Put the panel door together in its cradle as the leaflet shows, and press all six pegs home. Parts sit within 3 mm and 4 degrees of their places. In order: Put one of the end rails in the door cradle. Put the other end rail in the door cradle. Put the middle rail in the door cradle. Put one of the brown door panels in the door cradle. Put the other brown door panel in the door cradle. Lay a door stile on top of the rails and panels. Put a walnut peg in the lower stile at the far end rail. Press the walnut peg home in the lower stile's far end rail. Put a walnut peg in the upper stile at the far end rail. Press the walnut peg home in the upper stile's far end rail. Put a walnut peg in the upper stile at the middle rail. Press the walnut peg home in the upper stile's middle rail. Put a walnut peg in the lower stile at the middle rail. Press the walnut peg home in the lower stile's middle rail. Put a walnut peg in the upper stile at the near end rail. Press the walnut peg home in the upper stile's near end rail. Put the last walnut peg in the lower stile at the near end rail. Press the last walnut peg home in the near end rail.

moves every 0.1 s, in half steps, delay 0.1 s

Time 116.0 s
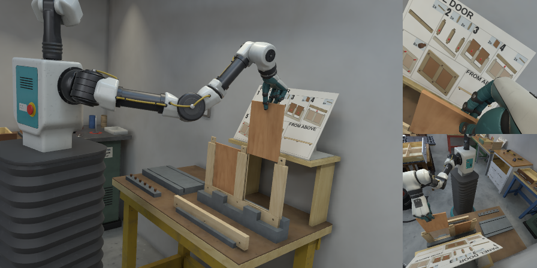C511 R567529571493599512577498564002t515537625i525554626m507554625r490542556l478542551e492531536

R495506497
R495508497
R494510501
R496496501
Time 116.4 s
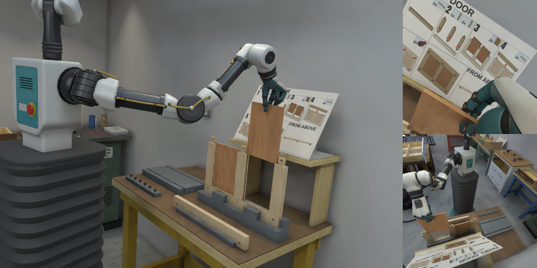C511 R567531571493599512577497563002t515537625i525554626m507553625r490542556l478542551e492533534

R496492503
Rt502510497
hold
hold
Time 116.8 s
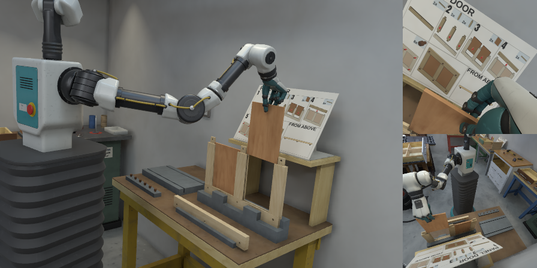C511 R567531571493599512577498564002t515537625i525554626m507553624r490542556l478542551e492533535

hold
hold
R494490501
R494488501
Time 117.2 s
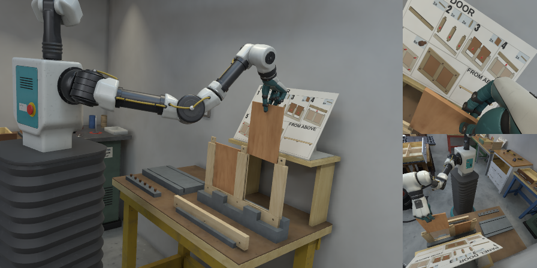C511 R567531571493599512577498564002t515537625i525554626m507553624r490542556l478542551e492533534

R496488501500496500500
R496488501498494500500
hold
R496494501498498500500
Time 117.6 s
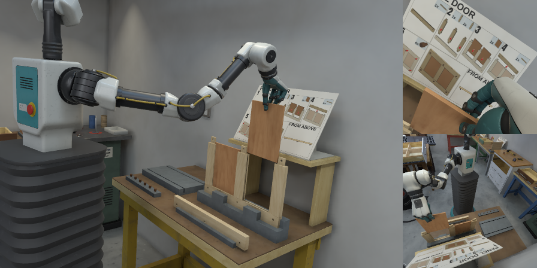C511 R567530571492599512576498565002t515537625i525554626m507553624r490542556l478542551e492531536

hold
hold
hold
R494496499
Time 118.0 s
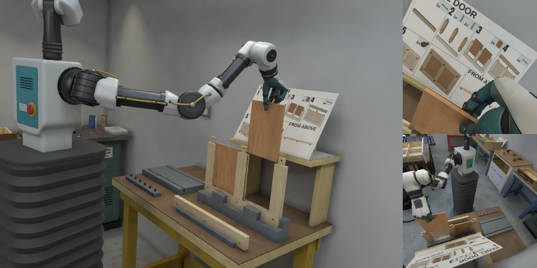C511 R567529571492599511575499566002t515537625i525554626m507553624r490542556l478542551e492530537

R494498499498498500500
R494500499498496500500
R494504499
R494508499t503510496m499495497
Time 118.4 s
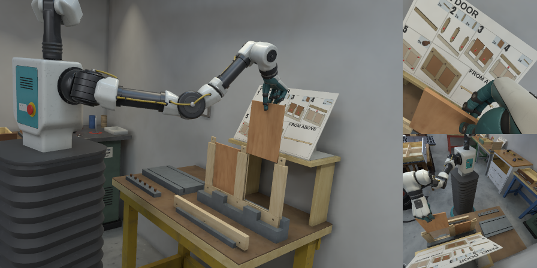C511 R567530571492599510574500567002t515537625i525554626m507553624r490542556l478542551e492530537

R496508499
R496506499
R496508499
R496510499
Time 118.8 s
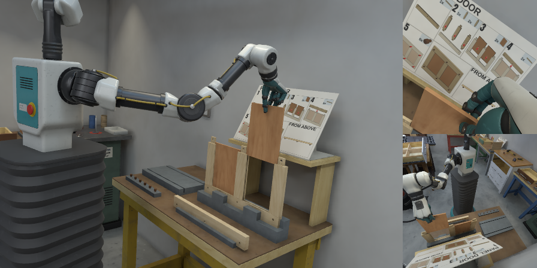C511 R567532571492599510574500567002t516537624i525554626m506553624r490542556l478542551e492532536

R496508499
R496506499
hold
hold
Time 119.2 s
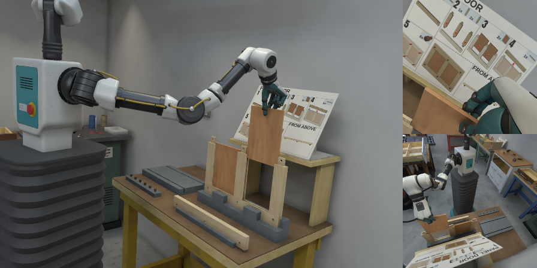C511 R567535571491599510574500567002t516537624i525554626m506553624r490542556l478542551e492534534

hold
hold
R494510499
R494528501
R496546501
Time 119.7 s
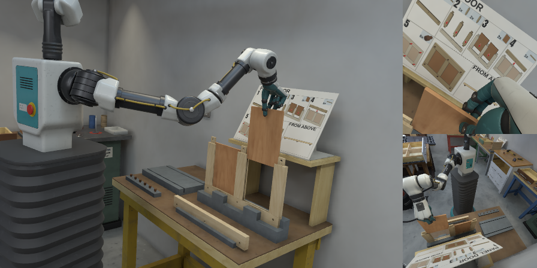C511 R567536571492599510574500567002t516537624i525554626m506553624r490542556l478542551e492535534

R498556498
R497570496
R493580497
R492586499498500500500t502510497i498495498m500496498
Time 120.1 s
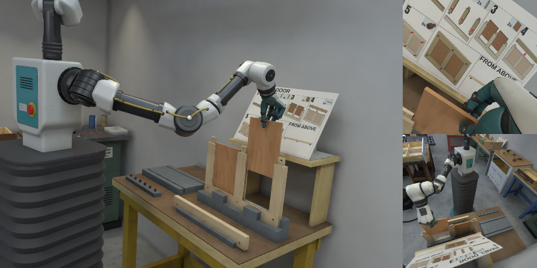C511 R567549571492599509574500567002t516537624i525554626m506553624r490542556l478542551e490543527

R493584497
R496580499
R495572497
R495558497
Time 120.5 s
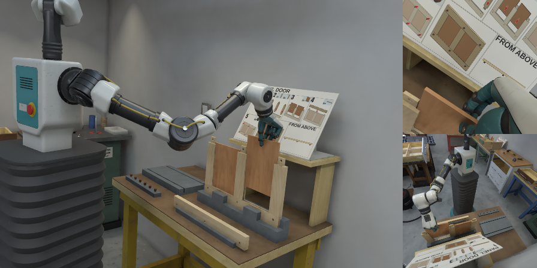C511 R567567571491599508574501567002t516536624i524554626m507553624r490542556l478542551e487553520

R495546497
R496534499
R496524501
R498516500
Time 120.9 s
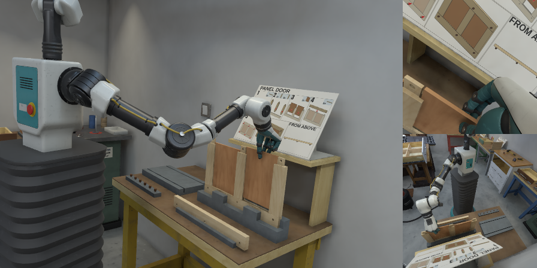C511 R567578571491599509574501567002t516537624i524554626m507553624r490542556l478542551e485557517

R498512500
R498508498
R496506499
R496504499
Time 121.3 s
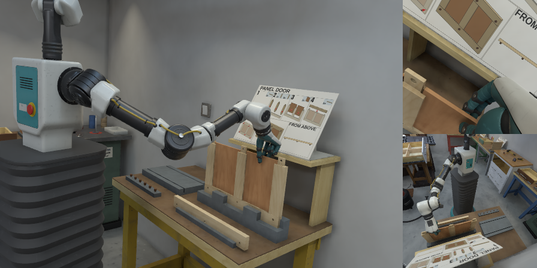C511 R567582571491599509574501567002t516537624i524554626m507553624r490542556l478542551e485558517

R494502499
hold
hold
hold
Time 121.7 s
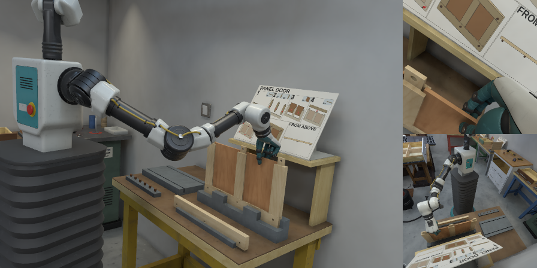C511 R567583571491599509574501567002t516537624i524554626m507553624r490542556l478542551e484559516

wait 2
R498496500
hold
R498498500
hold
Rt501510497i499496499
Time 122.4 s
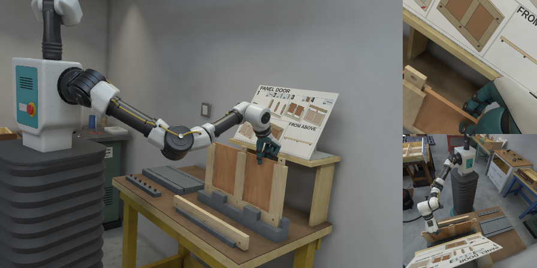C511 R567583571491599509574501567002t516537624i524554626m507553624r490542556l478542551e485559517

hold
Rt500508498i499497499m499497499
R496496499t500502499i500499499m500499499
R496494499t500499500i500501500m500501500
Rt500497500i500503500m501503500
R498492500t500495500i500505500m500505500
R496490501t500483500i500519500m500518501r500500503l501498502
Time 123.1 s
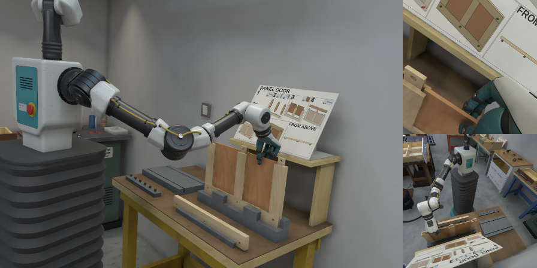C511 R567583571491599509574501567005t515535624i524555626m507555624r490542556l478542551e485559517

R496486499t500486500i500517500m500517501r500499504l501497503
R495468497500500498500r500498507l500498505
R493448493497502496500r500500504
R472442492491502493500m499502500r500500504l500500503
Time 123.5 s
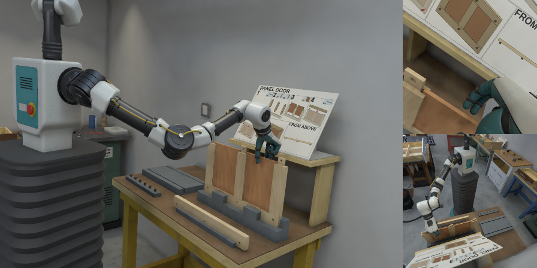C511 R567581571492599509574501567037t515520624i524573626m507572625r490541560l479539554e485558517

R446450491482502491500r500500502
R416480491474502488500r500500502l501500502
R395512491469504487500r500500502
R388544494473504486500l501500502
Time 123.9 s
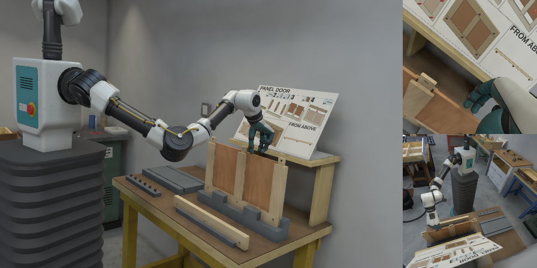C511 R558572568498600497575503566039t515519624i524574626m506574625r490541564l478539558e484559510

R388566494477504485500r500499501
R393582491484502486500l500500501
R399592488488502488500
R411596486494500491500
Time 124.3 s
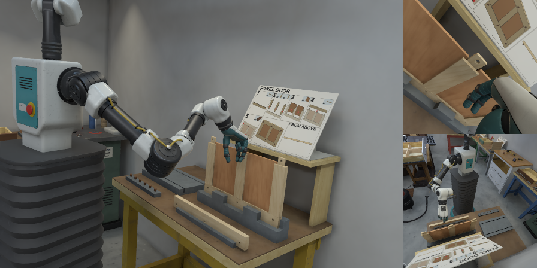C511 R536585566509598481578505563039t515519624i524574626m506574625r490541566l479539559e475569497

R421596487499498492500
R437590488501498494500
R454582491501498496500
R475566498
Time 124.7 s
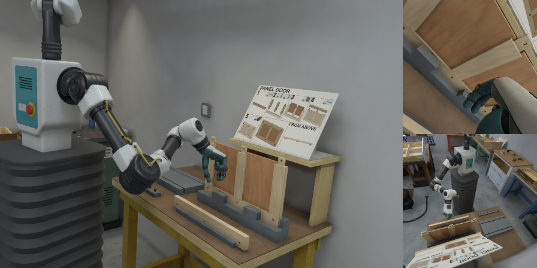C511 R520605563516596479578501563039t515519624i524574626m506574625r490540566l479539560e459580488

R490554504
R497530505
R499510504
hold
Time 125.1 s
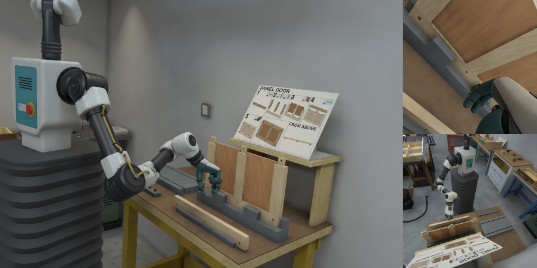C511 R517616562517596480577500564039t515519624i524574626m506574625r490540566l479539560e450587490

hold
hold
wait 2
R501498504
hold
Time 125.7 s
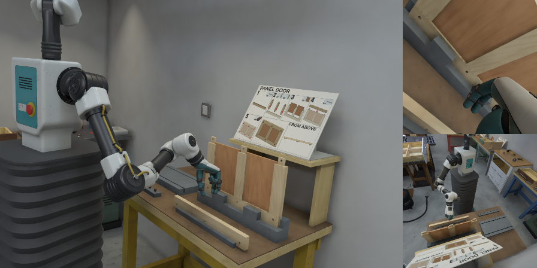C511 R517616563517596480577500564039t515519624i524574626m506574625r490540566l479539560e450587490

hold
hold
R500514502
R502532502
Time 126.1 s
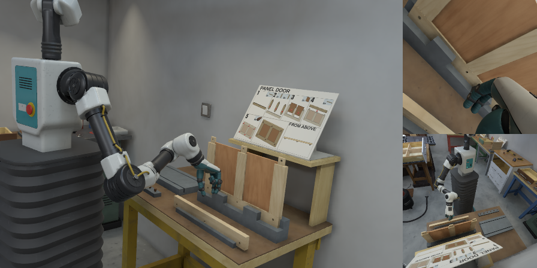C511 R517617563517596480577500564039t515519624i524574626m506574625r490540566l479539560e450588490

R501548504502500500500
R501556504
R500562502
R500564500
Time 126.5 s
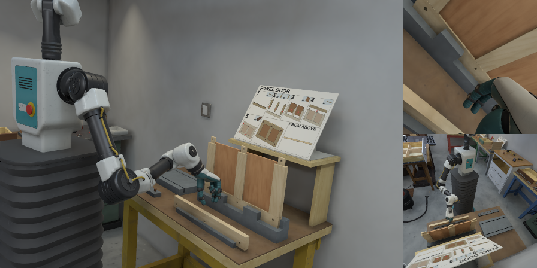C511 R518627563517597481577499564039t515519624i524574626m506574625r490540566l479539560e445591493

R500558498
R500548498
R498536500
R498526500
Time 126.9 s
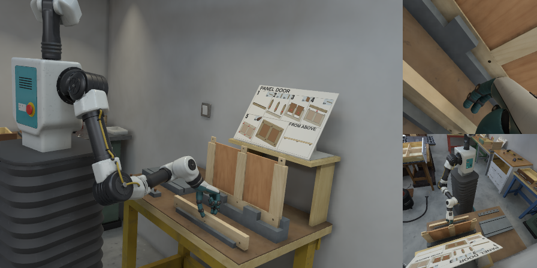C511 R518639563517597480577500564039t515519624i524574626m506574625r490540566l479539560e440594495

R498512500
R498502502
hold
hold
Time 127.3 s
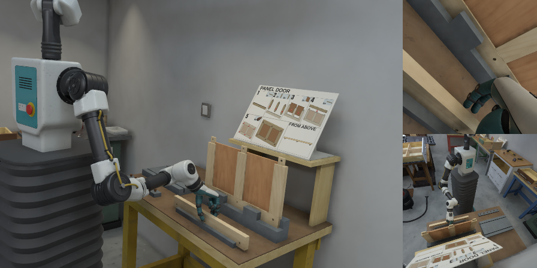C511 R518642563517597481577499564039t515519624i524574626m506574625r490540566l479539560e438595496

hold
Rt500505500i500494500m500495500
hold
Ri500494500
Rt500504500i500494499m500495500
Rt500504500i500494499
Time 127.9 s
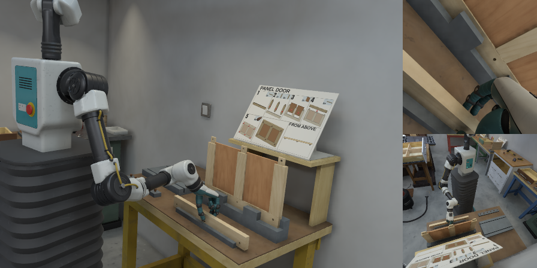C511 R518642563517597481577499564030t515524624i524568626m506569625r490540566l479539560e438595497

Ri500494500m500496500
Rt500499500m500495500
Ri500496500
Ri500495500m500495500
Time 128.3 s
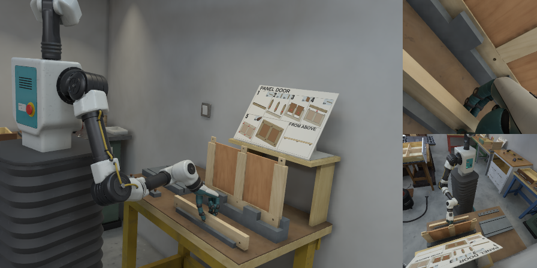C511 R518642563517597481577499564022t515526624i524561626m506564625r490540566l479539560e438595497

Ri500495500m500495500
Ri500495500m500495500
Ri500499500m500495500
R498498500m500495500
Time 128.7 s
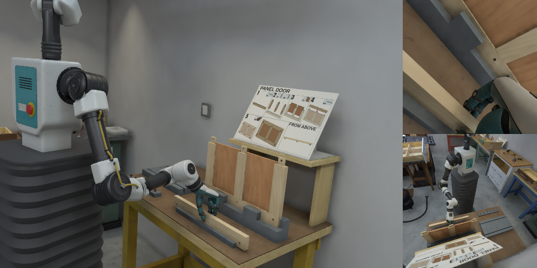C511 R518642563517597481577499564018t515525624i524557626m506558625r490540566l479539560e438595497

Rt500502500i499499499m501500500
Rt500509499i499495499m500498499l500500499
Rt501514497i498492498m500495497r500500497l501500497
Rt501517496i498490497m499492496
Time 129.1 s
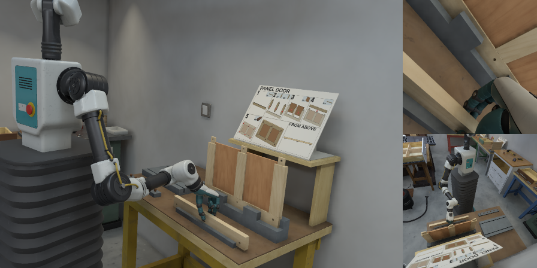C511 R518642563517597481577499564016t515525625i524556626m507557626r490540566l479539560e438595497

Rr500500497l501501497
Rt501517496i498489496m499490496r500500497l501501497
hold
R498498498r500500497l500500498
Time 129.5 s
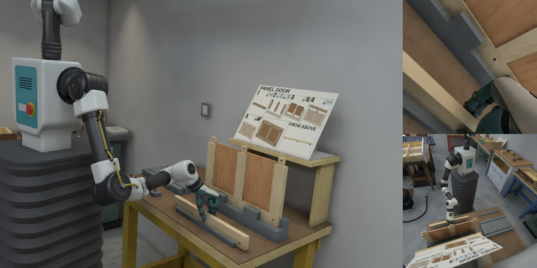C511 R518642563517597481577499564014t515527625i524556626m506556626r490540561l479540555e438595497

Rr500500497l500500498
hold
Rr500501497l500501498
hold
R500494498
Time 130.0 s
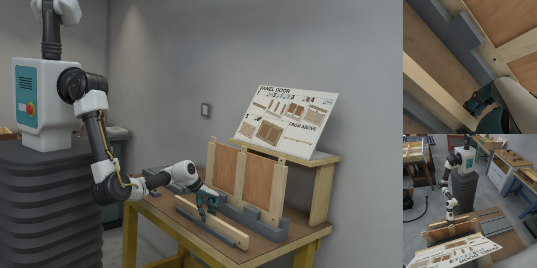C511 R518642563517597481577499564014t515527625i524556626m506556626r490540558l479540553e438595496

R500474498
R500450500r499501499l500501499
R506420509498500498500
R511402520
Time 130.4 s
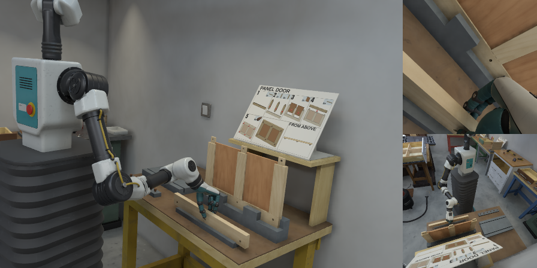C511 R518638562517597481577499564014t515526625i524555626m506555626r490541557l478541551e440594495

R524382533496500499500
R534374537494500499500
R539372542
R542376544496502499500
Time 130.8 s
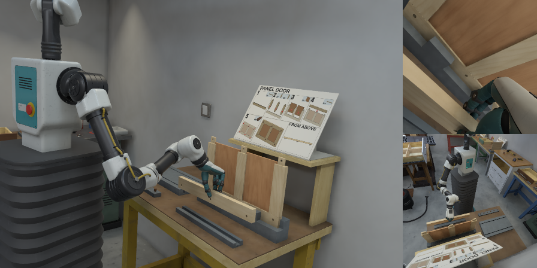C511 R523616567518596478577500564014t515526625i524555626m506555626r490542556l478542551e451591500

R544376546
R546378545500500500500
R546374545
R548374543502498502500
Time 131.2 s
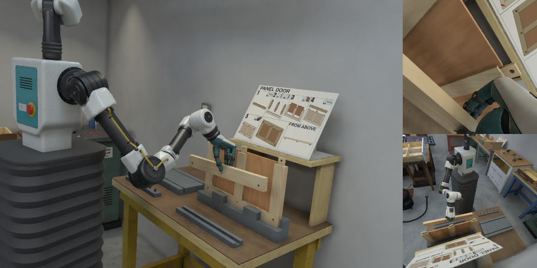C511 R533591576518596477578501563014t515526625i524555626m506555626r490542556l478542551e463585519

R550378543
R551386540502498502500
R549402539504500499500
R542426534504500499500
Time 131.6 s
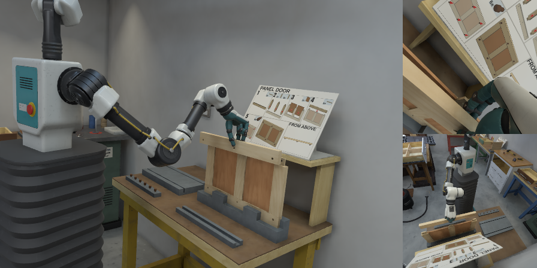C511 R544567585516596478577502564014t515526625i524555626m506555626r490542556l478542551e473571540

R528474522
R514512510
R502520502t502519495i498491497m500492496r500501500
R498506498
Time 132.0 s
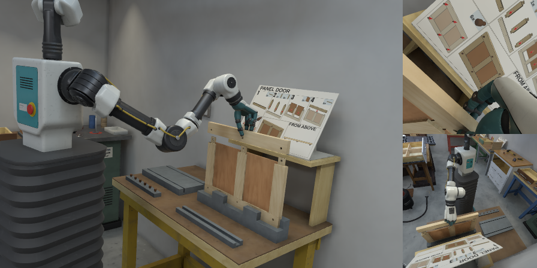C511 R551561591516597479577501564014t515526625i524555626m506555626r490542556l478542551e476563549

hold
R496494501502502500500
hold
R496494501500500500500
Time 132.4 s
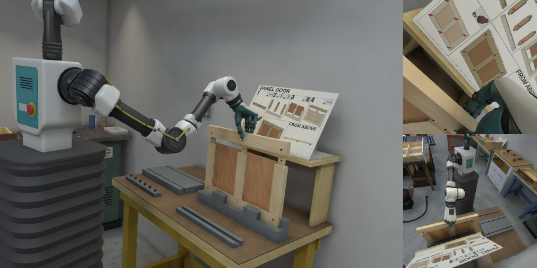C511 R551562590516597480577500564014t515526625i524555626m507555626r490543556l478542551e476564548

R498496500500500500500
R502498502503502504500
R503498504505502503500
hold
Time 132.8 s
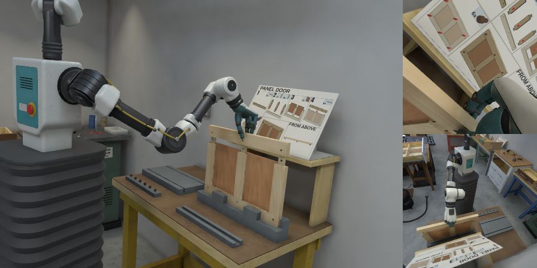C511 R552563591515597480578501563014t515526625i524555626m507555626r490543556l478542551e476564548

hold
hold
R498494498
hold
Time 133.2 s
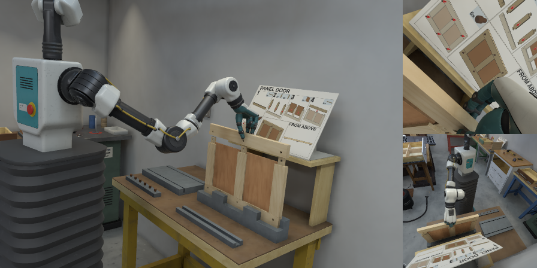C511 R552563591514597482578500563014t516526625i524555626m507555626r490543556l478542551e476564548

hold
R496496499498498498500
R496500499496498499500
R496504499
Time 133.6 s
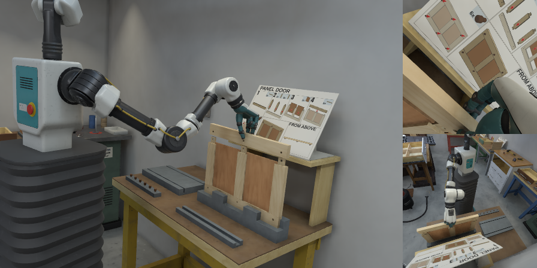C511 R552563591515597481578500563014t516526625i524555626m507555626r490543556l478542551e476564548

R496506499
R496506499
R496506499
R496506499
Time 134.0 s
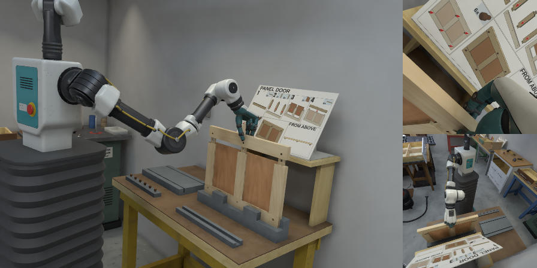C511 R552565591515597480577501563014t515526625i524555626m507555626r490543556l478542551e476565548

R496506499
R496506501
R496504501
R496506501
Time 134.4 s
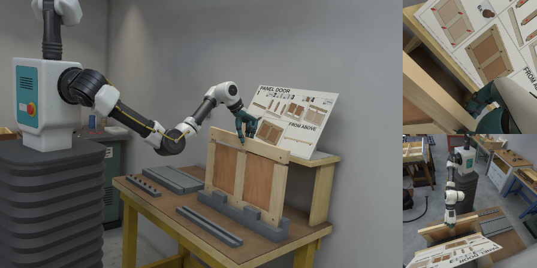C511 R552567591515597480577501563014t516526625i524555626m507555626r490543556l478542551e475566547

R496506499
R496506499
R496504499
R498506498
